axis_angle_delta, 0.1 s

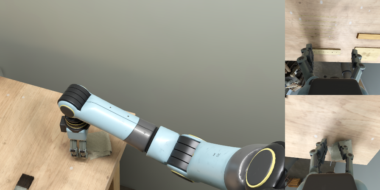R 484 -457 906, 1 -1 -100, 21 -98 1, 35. L 614 241 1053, 0 0 -100, 0 -100 0, 104. Camera 171 81 1909, 16 -61 -78, -95 -30 4

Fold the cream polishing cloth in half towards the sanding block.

right position: 0.3 0.0 -0.4; rotation: -0.64 -0.17 0.75 3.4; gripper: 3.0
left position: 0.0 0.0 0.0
